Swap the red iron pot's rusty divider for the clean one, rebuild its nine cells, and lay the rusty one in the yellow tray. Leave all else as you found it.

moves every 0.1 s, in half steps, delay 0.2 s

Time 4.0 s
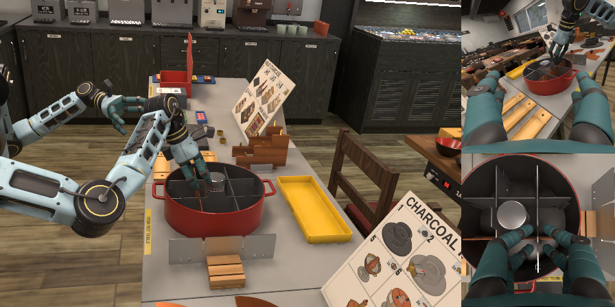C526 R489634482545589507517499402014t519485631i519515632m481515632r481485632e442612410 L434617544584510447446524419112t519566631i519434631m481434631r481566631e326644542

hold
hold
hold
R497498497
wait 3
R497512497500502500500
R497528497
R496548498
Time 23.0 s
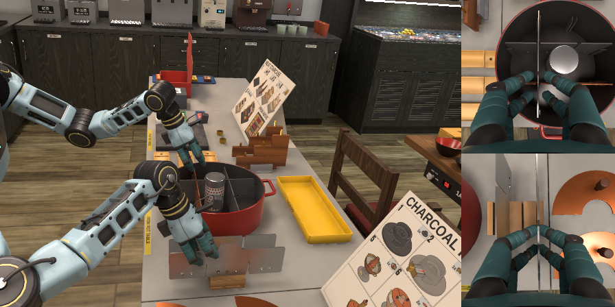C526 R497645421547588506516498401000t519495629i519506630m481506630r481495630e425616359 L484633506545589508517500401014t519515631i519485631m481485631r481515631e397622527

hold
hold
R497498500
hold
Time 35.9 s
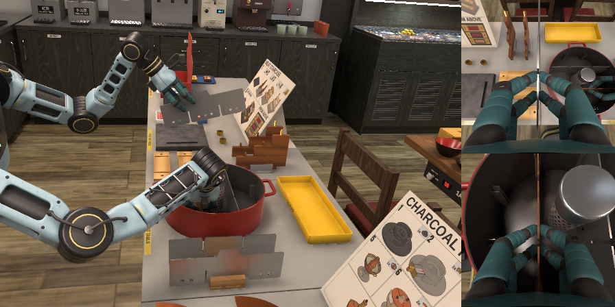C526 R489653483490582556599500517000t519494631i519507630m481506631r481494630e439619399 L473601539566574511516500401000t519506630i519494630m481494630r481506630e390619546

R494446500r500539465
R493432498e514474498
R494424500e517468501
R497410500
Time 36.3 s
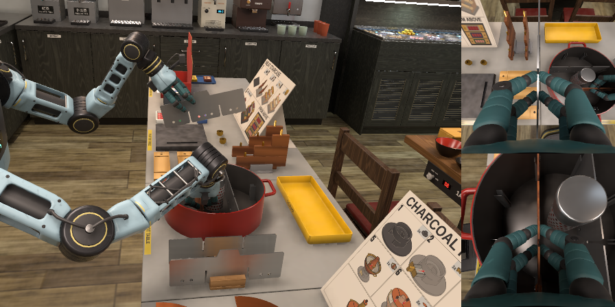C526 R489649483490582556599500517000t519495630i519506630m481506631r481494630e440618398 L473601539566574511516500401000t519506630i519494630m481494630r481506630e390619546

R497400503 L496496498
R497394503
R500400503
R500418500
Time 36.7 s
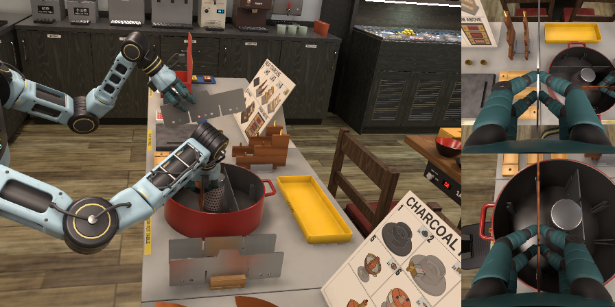C526 R488635483490583556599500517000t519495630i519506630m481506631r481494630e443613399 L473601539566574511516500401000t519506630i519494630m481494630r481506630e390619546

R499438498
R497458500503500500500
hold
hold
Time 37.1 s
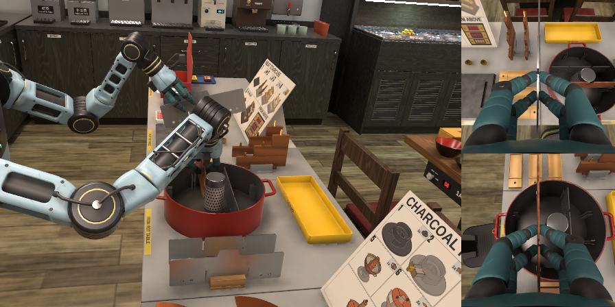C526 R489622483490583556599500517000t519495630i519506630m481506631r481494630e445606401 L473601539566574511516500401000t519506630i519494630m481494630r481506630e390619546

hold
R497496497
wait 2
B506499500
B516497500
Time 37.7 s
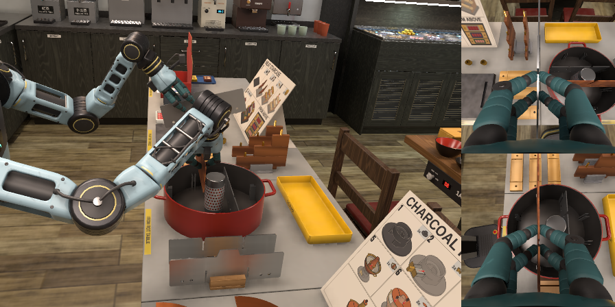C526 R489619483490582556599500517000t519495630i519506630m481506631r481494630e446605401 L473601539566574511516500401000t519506630i519494630m481494630r481506630e390619546

B527495500
Lt500475484 B536494500
Rt500528480i500459462 B543492500
B548491500
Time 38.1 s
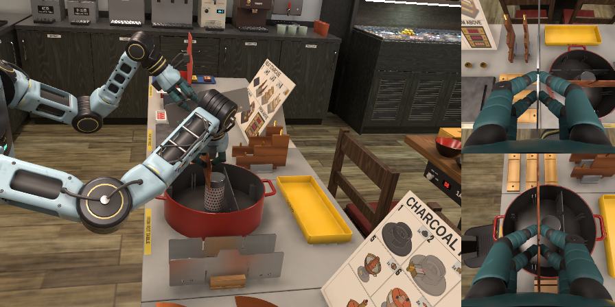C526 R494619484490582556599500517000t519495630i519506630m481506631r481494630e452605402 L478601540566574511516500401000t519506630i519494630m481494630r481506630e396619547

B550491500
B549492500
B544492500
B538493500
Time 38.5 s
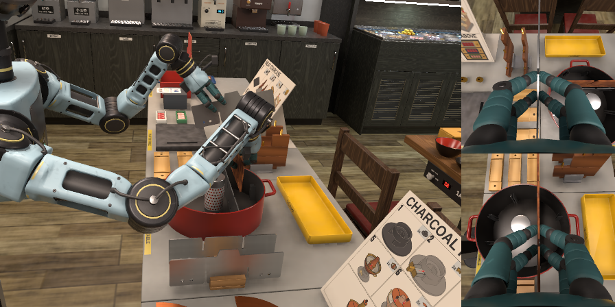C526 R515619487490582556599500517000t519495630i519506630m481506631r481494630e472605405 L499601543566574511516500401000t518506630i519494630m481494630r481506630e416619550

B530495500
B519497500
B508498500
hold
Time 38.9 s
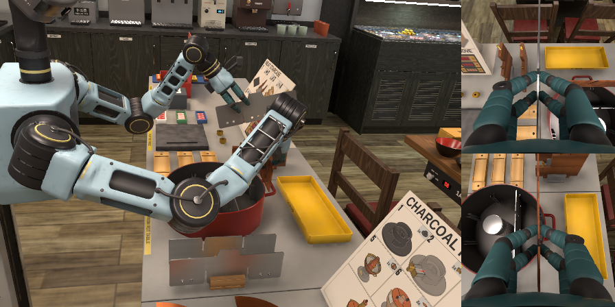C526 R532619490490582556599500517000t519495630i519506630m481506631r481494630e488605408 L516601546566575511516500401000t518506630i519494630m481494630r481506630e432619553

hold
hold
hold
hold
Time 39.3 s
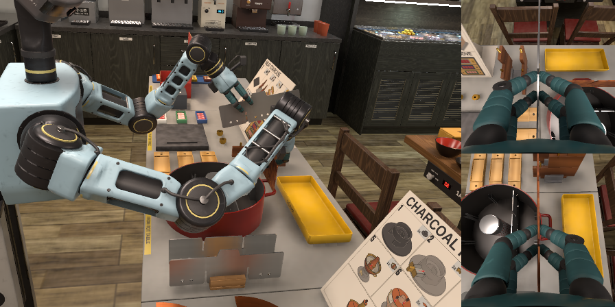C526 R533619490490582556599500517000t519495630i519506630m481506631r481494630e490605408 L517601546566574511516500401000t518506630i519494630m481494630r481506630e434619553

hold
hold
hold
hold
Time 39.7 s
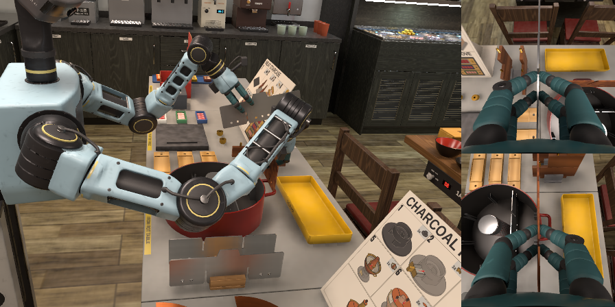C526 R533619490490582556599500517000t519495630i519506630m481506631r481494630e490605408 L518601546566575511516500401000t518506630i519494630m481494630r481506630e434619553

hold
R510502499502500493500
R524508498504502486500
R548520498505504475500
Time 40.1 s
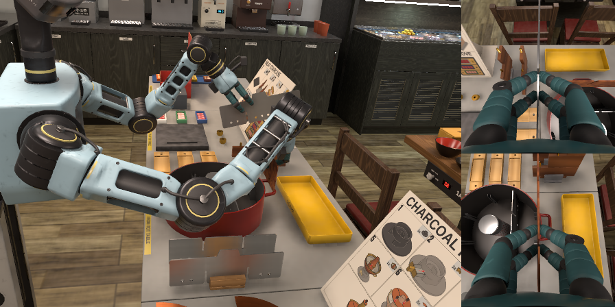C526 R533619490490582556599500517000t519495630i519506630m481506631r481494630e490605408 L518601546566574511516500401000t518506630i519494630m481494630r481506630e434619553

R567528501506506466500
R582536501506508458500
R592538503507508452500
R596540502508508448500
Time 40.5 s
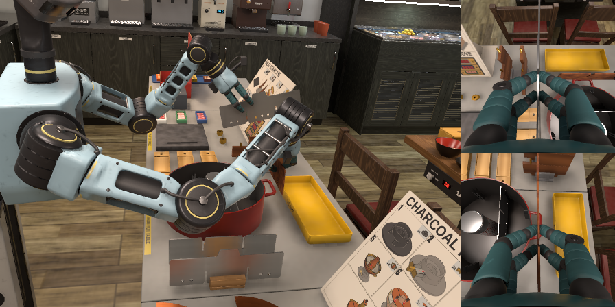C526 R540622490500582558598489516000t519495630i519506630m481506631r481494630e490606408 L518601546566574511516500401000t518506630i519494630m481494630r481506630e434619553

R595544503508508448500
R592550503508508451500
R585558501506508455500
R572564499506506466500
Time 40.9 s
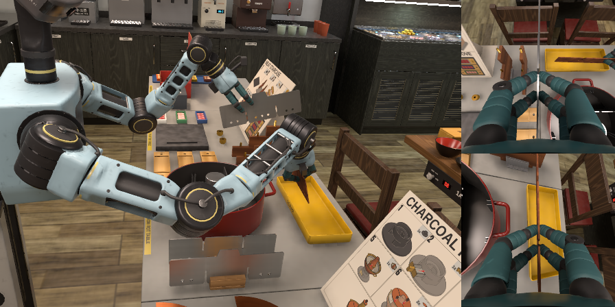C526 R556629491523577560593464511000t519495630i519506630m481506631r481494630e489609408 L518601546566574511516500401000t518506630i519494630m481494630r481506630e434619553

R556564497505504475500
R534554497
R519540497
R506520498502502496500t500528481i500459461
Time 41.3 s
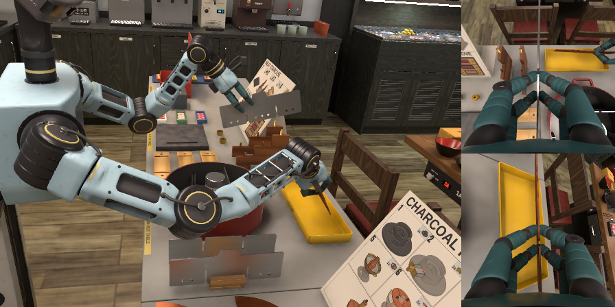C526 R570639492539569561584446507000t519495630i519506630m481506631r481494630e488612411 L518601546566574511516500401000t518506630i519494630m481494630r481506630e434619553

Li500541459
R499500498
hold
hold
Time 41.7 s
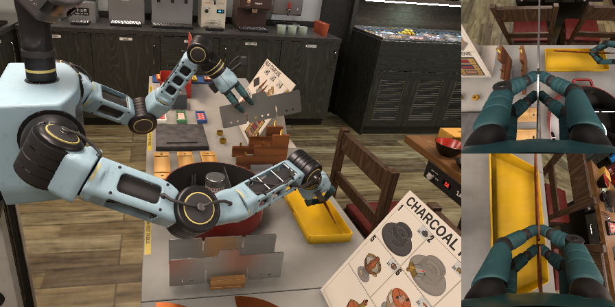C526 R572645492542567561582443506000t519495630i519506630m481506631r481494630e487613413 L518601546566574511516500401000t518506630i519494630m481494630r481506630e434619553

hold
R496508498503502500500
R499520498506504500500
R499532498506504500500
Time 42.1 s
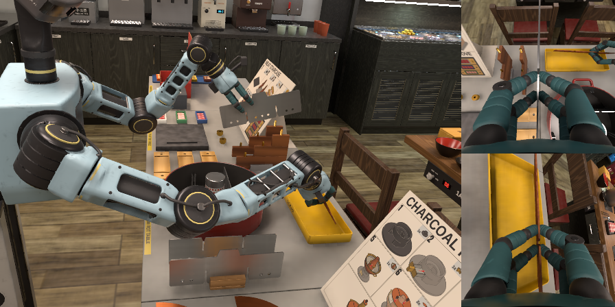C526 R573645492542567561582443506000t519495630i519506630m481506631r481494630e487613413 L518601546566574511516500401000t518506630i519494630m481494630r481506630e434619553

R499536498
R496534498
R496528498
R495518497
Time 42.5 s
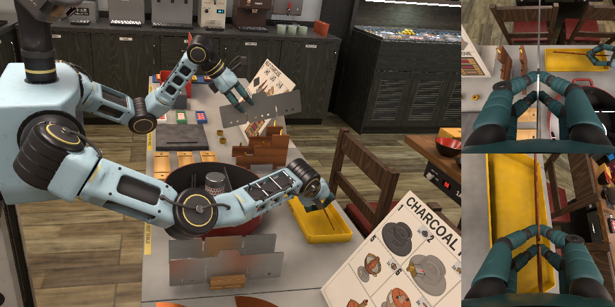C526 R573651492543566562582443503000t519495630i519506630m481506631r481494630e486615414 L518601546566574511516500401000t518506630i519494630m481494630r481506630e434619553

hold
hold
R496496498
hold
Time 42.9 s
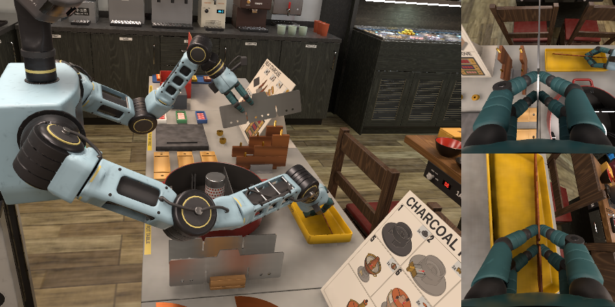C526 R573654492543566562582443503000t519495630i519506630m481506631r481494630e485616414 L518601546566574511516500401000t518506630i519494630m481494630r481506630e434619553

hold
hold
hold
R494494500
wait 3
R483492496t500522487i500465472m500465473r500532476
R469490495t500508496i500486493m500486493r500512494
R455486491t500499500i500501500m500501500r500499500e494518456
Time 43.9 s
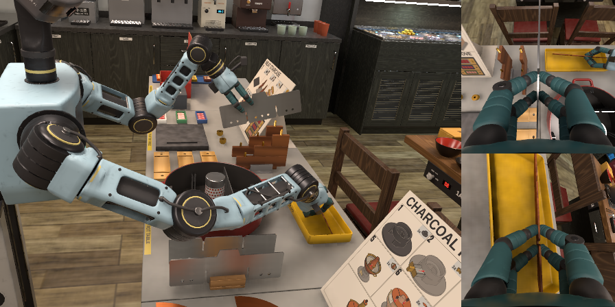C526 R573654492543566562582443503000t519495630i519506630m481506631r481494630e485616414 L518601546566574511516500401000t518506630i519494630m481494630r481506630e434619553

R448484489
R451470479t500498500i500503500m500502500r500498500
R457456471t500497499i500504499m500504499r500496499
R468440462t500486500i500513500m500514500r500487500
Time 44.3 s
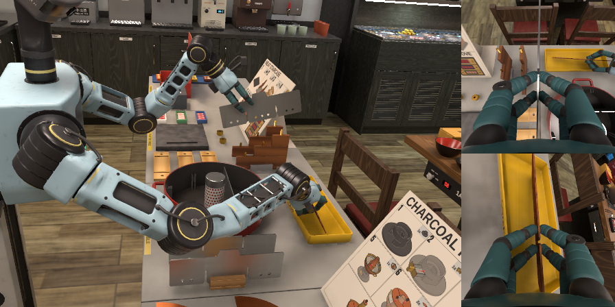C526 R566652491544566562582443503000t519492631i519509631m481508632r481492630e484619408 L518601546566574511516500401000t518506630i519494630m481494630r481506630e434619553

R477430457t500493500i500505500m500506500r500493500
R481418459501502502500t500497501r500497501
R481410459503506503500
R478408458504516507500
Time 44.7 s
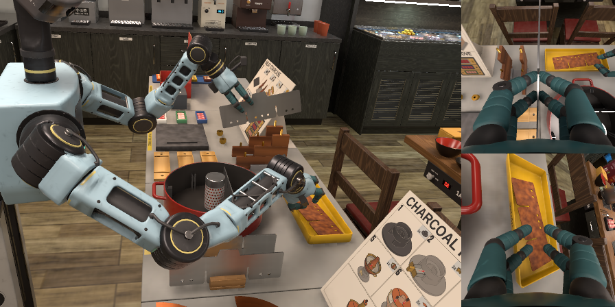C526 R562643485544565562582443502017t519483631i519517631m481516631r481483630e483620399 L518601546566574511516500401000t518506630i519494630m481494630r481506630e434619553

R474418454506526510500
R472442455509534513500
R473468460511540517500
R476486465513544518500
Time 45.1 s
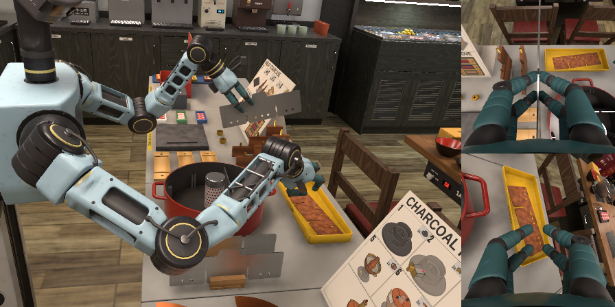C526 R558629478547565559584446493013t519485631i519515631m481515631r481485631e483617392 L518601546566574511516500401000t518506630i519494630m481494630r481506630e434619553

R477494467513544518500
R478498468511544517500t500499500
R479500466511544517500e491508487
R479500466511544517500
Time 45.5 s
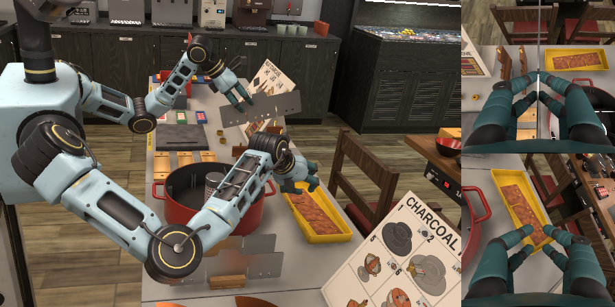C526 R555626472554566552584455469013t519485631i519515631m481515631r481485631e481618388 L518601546566574511516500401000t518506630i519494630m481494630r481506630e434619553

R477500464511544517500 Lt500476485i500541460r500460462
R477500467511544517500
R477498467511544517500
R476498468511544517500
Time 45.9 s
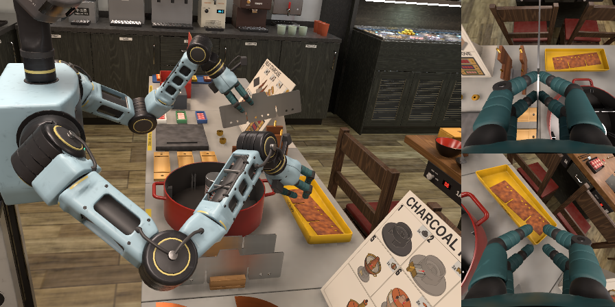C526 R552627466559569542577466447014t519485631i519515631m481515631r481485631e480620385 L518601546566574511516500401000t518506630i519495630m481494630r481506630e434619553

R476498468511544517500
R477498467511544517500
R477498467511544517500
R477500467510544518500
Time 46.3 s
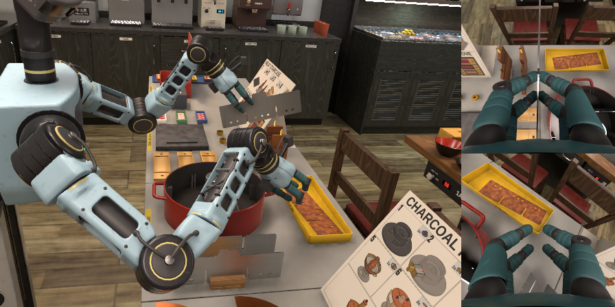C526 R548626461562572532564477427014t519485631i519515631m481515631r481485631e478621385 L518601546566574511516500401000t518506630i519495630m481494630r481506630e434619553

R477498467510546518500
R477500467510546518500
R477500470511544517500e501502510
R477502470511542517500
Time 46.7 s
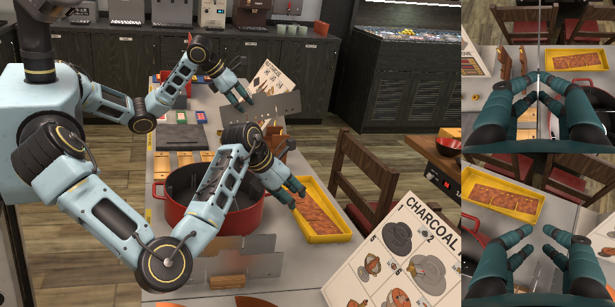C526 R545627455561576521545488412014t519485631i519515631m481515631r481485631e477623386 L518601546566574511516500401000t518506630i519495630m481494630r481506630e434619553

R480506470510538515500
R481522469508530512500
R481536469505522509500
R484538475502514506500
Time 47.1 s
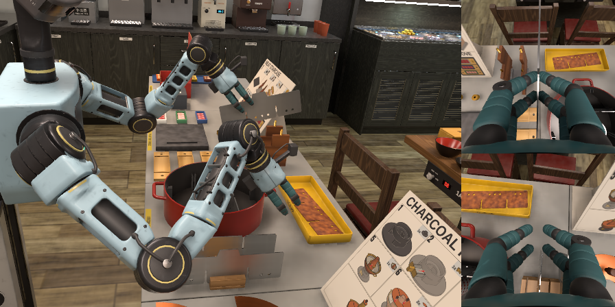C526 R542628450558580512525497403014t519485631i519515631m481515631r481485631e477624387 L518601546566574511516500401000t518506630i519495630m481494630r481506630e434619553

R486532480
R491520489
hold
hold
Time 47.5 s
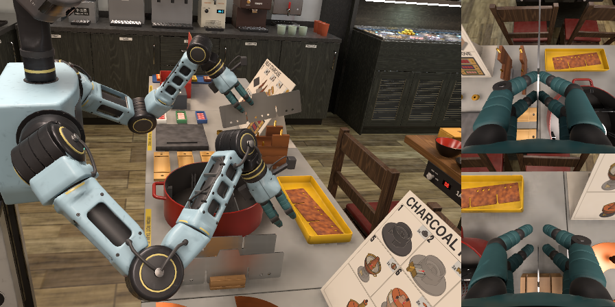C526 R540633446557582509517499401014t519485631i519515631m481515631r481485631e474627384 L518601546566574511516500401000t518506630i519495630m481494630r481506630e434619553

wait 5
R498500501
hold
hold
hold
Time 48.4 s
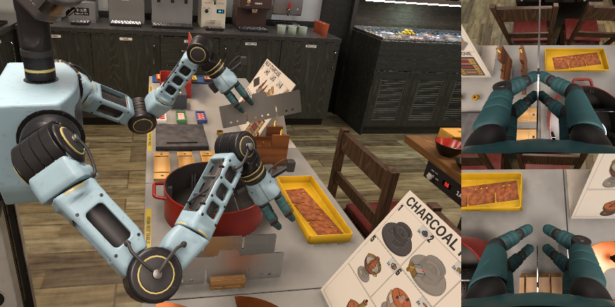C526 R539635445556582509517499401014t519485631i519515631m481515631r481485631e473627384 L518601546566574511516500401000t518506630i519495630m481494630r481506630e434619553

B499500500
B492501500
B479504500
B465506500
B453508500
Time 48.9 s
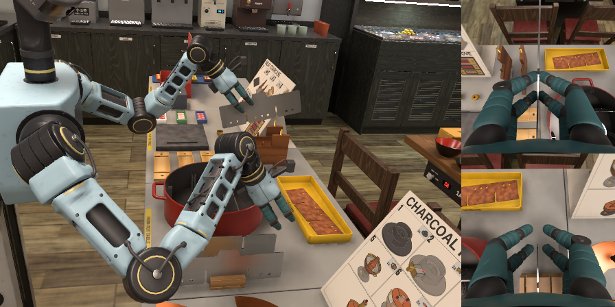C526 R539635445556582509517499401014t519485631i519515631m481515631r481485631e472627384 L517602546566575511516500401000t518506630i519495630m481494630r481506630e433619553

B445510500
B441511500
B443510500
B449509500
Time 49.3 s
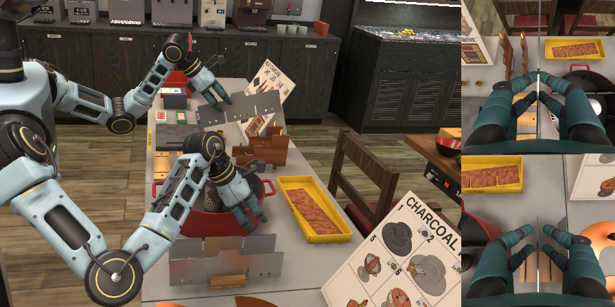C526 R520634442556582509517499401014t519485631i519515631m481515631r481485631e453627380 L498601542566574511516500401000t518506630i519495630m481494630r481506630e415619550

B458507500
B471505500
B486502500
hold
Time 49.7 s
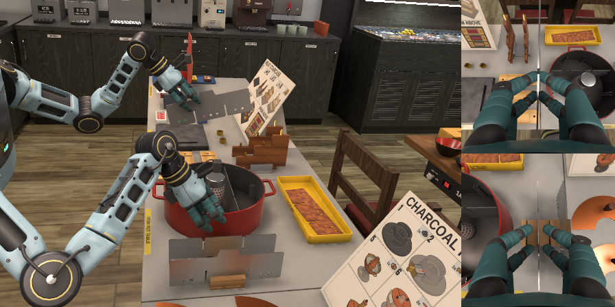C526 R497634439557582509517499401014t519485631i519515631m481515631r481485631e432627377 L475601539566574511516500401000t518506630i519495630m481494630r481506630e393619546

R504502499
hold
hold
hold
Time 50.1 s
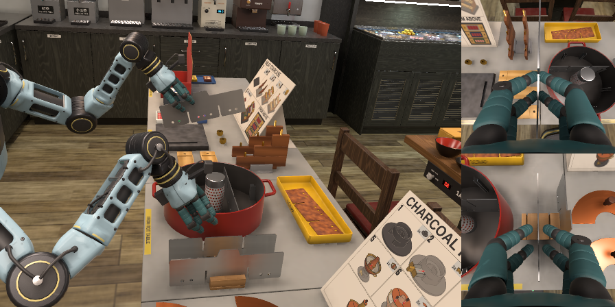C526 R495635438556582509517499401014t519485631i519515631m481515631r481485631e428627377 L473602539566575511516500401000t518506630i519495630m481494630r481506630e389619546

hold
hold
hold
hold
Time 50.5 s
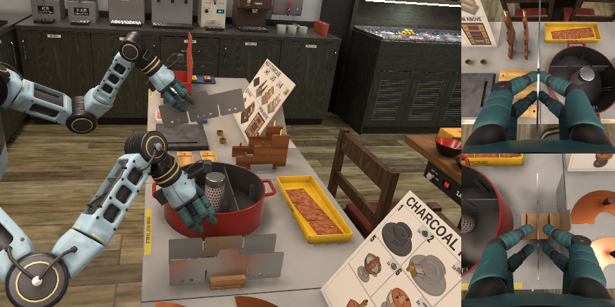C526 R494634438556582509517499401014t519485631i519515631m481515631r481485631e428627376 L472601538566574511516500401000t518506630i519495630m481494630r481506630e389619546

hold
R497512500
R499528498
R500546500502500499500
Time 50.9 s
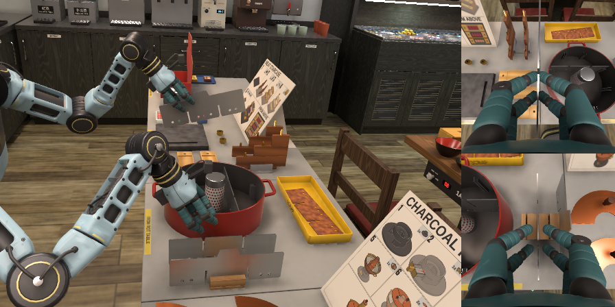C526 R494635438556582509517499401014t519485631i519515631m481515631r481485631e428627376 L473601538566574511516500401000t518506630i519495630m481494630r481506630e389619546

R500558497
R499562498
R499560498
R497550500
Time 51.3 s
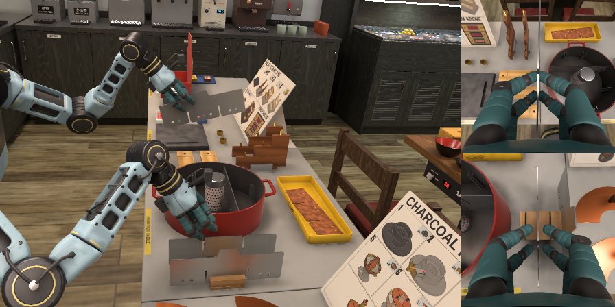C526 R495641438557582509517500401014t519485631i519515631m481515631r481485631e426629375 L473601538566574511516500401000t518506630i519495630m481494630r481506630e389619546

R497536500
R497520500
hold
hold
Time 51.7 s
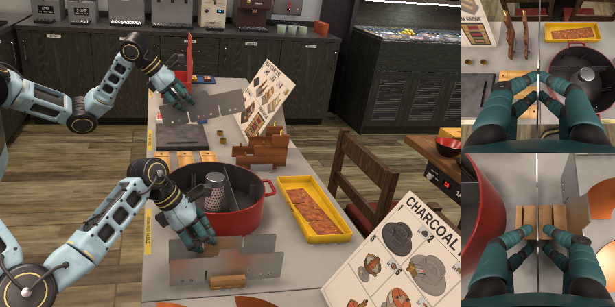C526 R495650438557582509517500401014t519485631i519515631m481515631r481485631e422632374 L473601538566574511516500401000t518506630i519495630m481494630r481506630e389619546

hold
hold
Rt500505500i500496500m500495500r500505500
hold
Rt500505500m500495500r500505500
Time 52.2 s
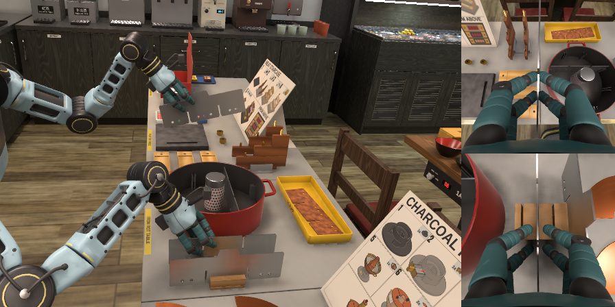C526 R495651438557582509517500401014t519485631i519515631m481515631r481485631e422632374 L473601538566574511516500401000t518506630i519495630m481494630r481506630e389619546

Rt500505500i500496500m500495500r500505500
Rt500505500i500496500m500495500r500505500
Rt500505500i500496500m500495500r500505500
Rt500502500i500496501m500499500r500505500
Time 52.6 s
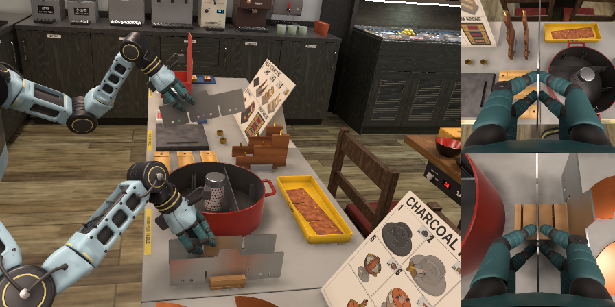C526 R495651438557582509517500401003t519491631i519510631m481509631r481491631e422632374 L473601538566574511516500401000t518506630i519495630m481494630r481506630e389619546

Rt500506497i500492496m500490495r500509496
Rt500518489i500474484m500472482r500526483
Rt500528480i500461468m500459466r500539467
R497494500t500530478i500459463m500457461r500541462
R497484500
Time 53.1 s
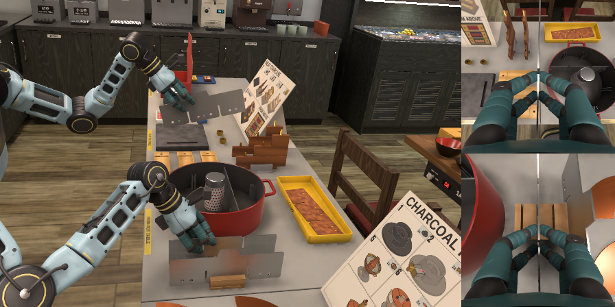C526 R495651438557582509517500401000t519495630i519507631m481507631r481494631e422632374 L473601538566574511516500401000t518506630i519495630m481494630r481506630e389619546

R497468500t500528479
R500450500r500540463e520484504
R498436501
R497424503
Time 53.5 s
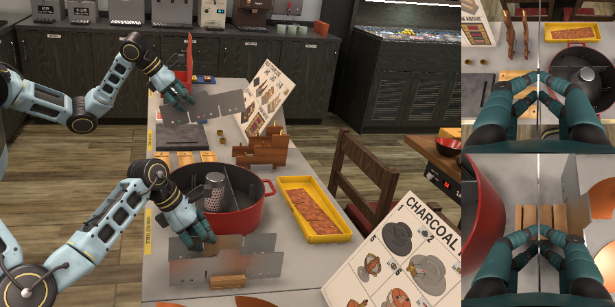C526 R495649438556582509517500401000t519496630i519507630m481506631r481495630e422632374 L473601538566574511516500401000t518506630i519495630m481494630r481506630e389619546

R496420501
R496418501
R497426500
R497440500
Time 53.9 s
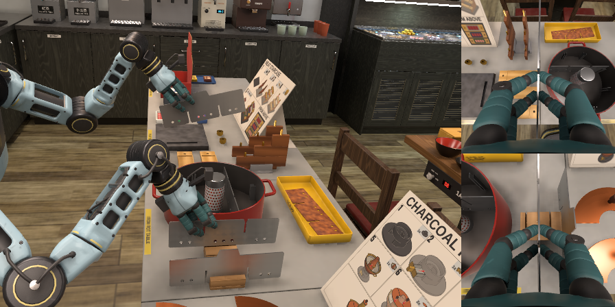C526 R495637438556582509517500401000t519496630i519507630m481506631r481495630e426629376 L473601538566574511516500401000t518506630i519495630m481494630r481506630e389619546

R497460500
R497478500
hold
hold
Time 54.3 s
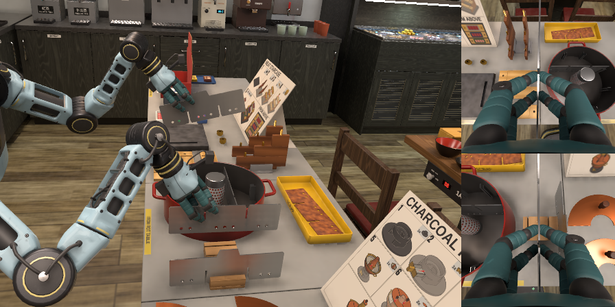C526 R495628438556582509517500401000t519496630i519507630m481506631r481495630e430626378 L473601538566574511516500401000t518506630i519495630m481494630r481506630e389619546

Rt500527480i500459462
hold
R496494501
R493484511502498499500
R492472525500494497500 Lt501476486m499540461
R489462543500484497500
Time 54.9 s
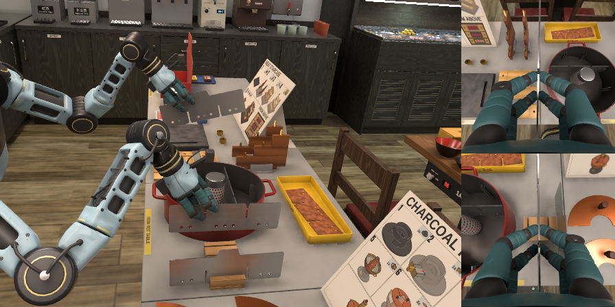C526 R495628438556582509517500401000t519496630i519507630m481506631r481495630e431625379 L473601538566574511516500401000t518506630i519495630m481494630r481506630e389619546

R489460554500474497500e525482529
R489468554500464497500e518484519
R491480547500458497500e512488508
R491490542500454497500
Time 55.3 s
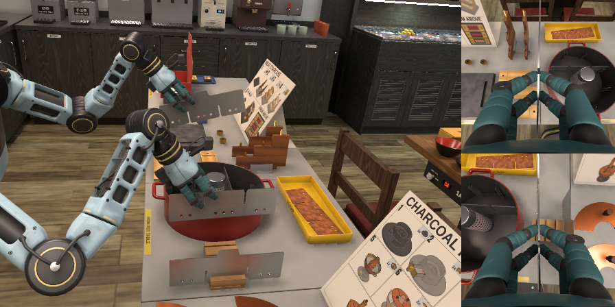C526 R494623445556582514526499403000t519496630i519507630m481506631r481495630e433624382 L473601538566574511516500401000t519506630i519495630m481495630r481506630e389619546

R493494538500452497500
R493494538502452499500
R494496536502452499500
R494496536502452499500
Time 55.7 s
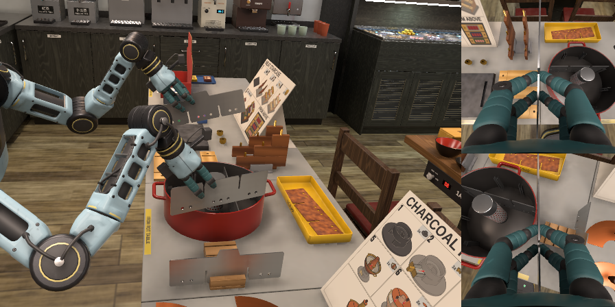C526 R493621453551582528549499413000t519496630i519507630m481506631r481495630e435622383 L473601538566574511516500401000t519506630i519495630m481495630r481506630e389619546

R493498535500452497500
R493496535500450497500
R493496535500452497500t500527481
R494494536503452497500
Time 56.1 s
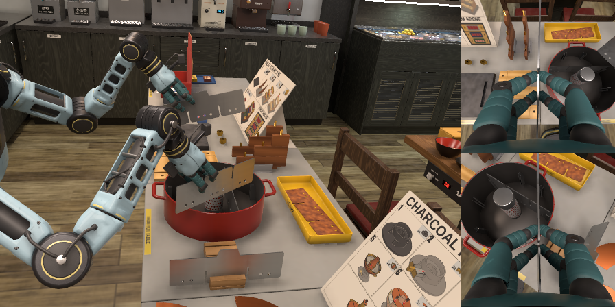C526 R492622459542582540571498429000t519496630i519507630m481506631r481495630e435622384 L473601538566574511516500401000t519506630i519495630m481495630r481506630e389619546

R494496536502452499500
R494496536502452499500
R494496536500452497500
R493496538502452499500
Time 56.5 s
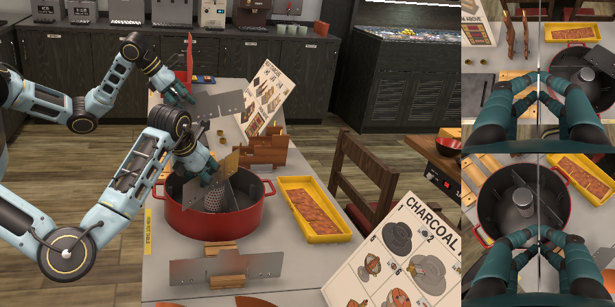C526 R491621465530582550587498451000t519496630i519507630m481506631r481495630e437620387 L473601538566574511516500401000t519506630i519495630m481495630r481506630e389619546

R493494538502452499500
R493494538502452499500
R493494538503452497500
R493496535502454496500
